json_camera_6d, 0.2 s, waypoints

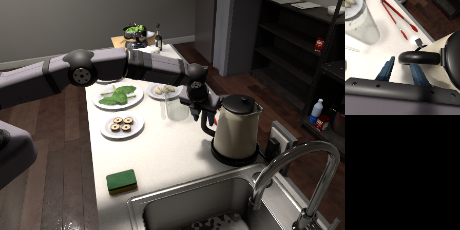R 119 18 985, 21 48 85, 88 30 -38, 50. Camera 714, -3 -81 -59
{"arm": {"position": [0.119, 0.018, 0.985], "rotation": [0.437, -0.826, 0.356, 0.875, 0.299, -0.380], "gripper": 0.050}}

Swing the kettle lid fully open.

{"arm": {"position": [0.103, 0.018, 0.949], "rotation": [0.437, -0.825, 0.357, 0.875, 0.300, -0.379], "gripper": 0.050}}
